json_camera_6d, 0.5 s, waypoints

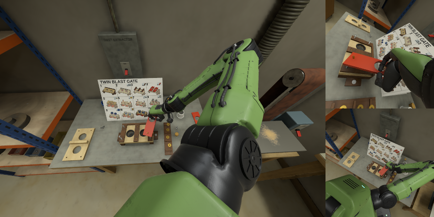R -43 69 685, -4 60 80, -92 -32 20, 0, tips 18 36 106, 20 54 108, 7 45 63, -10 43 56. Base. Head -49 52. Camera 710, 0 -62 -78
{"arm": {"position": [-0.043, 0.069, 0.685], "rotation": [-0.378, 0.733, -0.565, -0.925, -0.323, 0.201], "gripper": 0.000, "thumb": [0.018, 0.036, 0.106], "index": [0.020, 0.054, 0.108], "middle": [0.007, 0.045, 0.063], "ring": [-0.010, 0.043, 0.056]}, "base": [0.000, 0.000, 0.000], "head": [-0.849, 0.900]}

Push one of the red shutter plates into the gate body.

{"arm": {"position": [-0.043, 0.069, 0.684], "rotation": [-0.378, 0.733, -0.566, -0.925, -0.323, 0.200], "gripper": 0.000, "thumb": [0.021, 0.044, 0.103], "index": [0.021, 0.046, 0.102], "middle": [0.007, 0.045, 0.063], "ring": [-0.010, 0.044, 0.056]}, "base": [0.000, 0.000, 0.248], "head": [-0.849, 0.900]}
